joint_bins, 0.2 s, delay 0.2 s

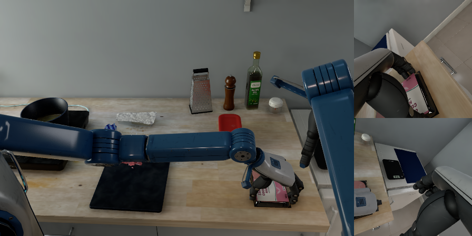R joints 74 48 -59 100 -124 84 -137, 832 -293 348, 0 0 -100, 100 0 0, 136, tips 21 -15 175, 30 148 177, 6 149 178, -18 150 173, -40 147 146. L joints 51 -1 -55 63 29 -61 3, 855 -171 24, 10 11 -99, -71 70 0, 110, tips 22 -2 177, 33 -135 179, 8 -131 178, -14 -61 79, -31 -59 72. Torso joints 540. Camera 151 -539 916, 51 63 -59, 76 -65 -4

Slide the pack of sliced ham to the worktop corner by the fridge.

128 128 128 128 128 128 128 255 128 128 128 128 128 128 128 128 128 128 128 128 128 128 128 129 129 129 131 128 125 129 210 128 130 128 128 127 128 128 126 128 128 128 128 128 128 128 128
